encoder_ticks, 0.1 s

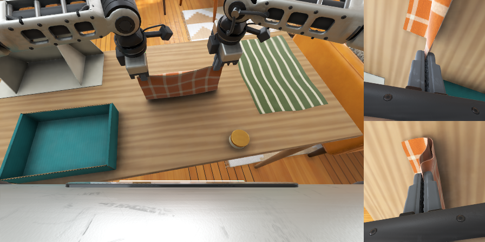R joints 79 32 -89 94 -108 80 -37, 496 -112 148, 18 4 -98, -97 -18 -18, 2. L joints 78 35 -89 105 69 -85 -8, 452 119 148, 17 3 -98, -97 -18 -18, 2. Torso joints 450. Base. Head 0 63. Camera 103 0 523, 45 0 -89, 0 -100 0
2948,2418,1040,3122,824,2953,1623,2,2936,2445,1037,3241,2833,1076,1952,2,450,0,0,2048,2048,2765

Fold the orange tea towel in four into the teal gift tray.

2928,2447,1025,3188,775,2931,1668,0,2915,2456,1020,3294,2781,1087,2002,0,450,0,0,2048,2049,2765
